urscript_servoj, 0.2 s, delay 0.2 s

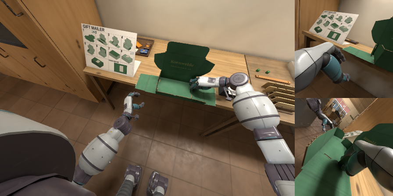R joints 50 36 -31 85 98 -65 -85, 717 -149 803, 24 36 -90, -6 93 36, 0, tips 18 51 150, 35 67 155, 5 68 154. L joints -5 16 -12 118 -49 -29 115, 538 197 737, 72 -39 -58, -62 -73 -28, 54, tips 21 -21 153, 30 -95 154, 6 -95 154. Torso joints 488. Base. Head 18 59. Camera 172 21 1437, 49 16 -86, 31 -95 0
servoj([0.8778, 0.6308, -0.5485, 1.4830, 1.7077, -1.1336, -1.4865]) # right
rq_move(255) # right
set_thumb([0.018, 0.051, 0.150]) # right
set_index([0.035, 0.067, 0.155]) # right
set_middle([0.005, 0.068, 0.154]) # right
servoj([-0.0823, 0.2848, -0.2074, 2.0560, -0.8552, -0.5145, 2.0155]) # left
rq_move(140) # left
set_thumb([0.021, -0.021, 0.153]) # left
set_index([0.030, -0.095, 0.154]) # left
set_middle([0.006, -0.095, 0.154]) # left
set_torso([0.488])
set_base([0.000, 0.000, 0.0000])
set_head([0.3127, 1.0369])

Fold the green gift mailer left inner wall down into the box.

servoj([0.8764, 0.6186, -0.5531, 1.4555, 1.7135, -1.1428, -1.5183]) # right
rq_move(254) # right
set_thumb([0.024, 0.071, 0.143]) # right
set_index([0.029, 0.047, 0.147]) # right
set_middle([0.006, 0.058, 0.150]) # right
servoj([-0.0074, 0.2581, -0.2298, 2.0089, -0.8365, -0.5382, 1.9809]) # left
set_torso([0.487])
set_base([0.000, 0.000, 0.0003])
